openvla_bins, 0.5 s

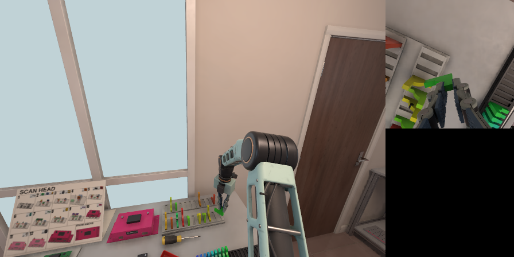R 164 432 710, 0 96 28, 78 18 -60, 13. Base. Camera 757, 0 -96 -28

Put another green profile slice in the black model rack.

129 129 111 128 56 106 16 128 128 128
